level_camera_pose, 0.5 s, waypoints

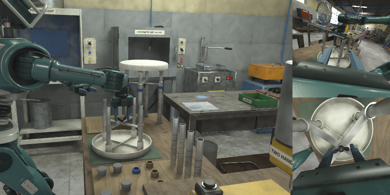R -118 453 1313, 0 100 -1, 95 0 31, 54. L -323 357 1513, 68 0 -73, -73 0 -68, 56. Base. Camera 607, 1 25 97, 100 -2 0
R471613578500600499595500531054 L419589628568500427427500432056 B500500500

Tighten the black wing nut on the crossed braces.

R471614578500600500595500530035
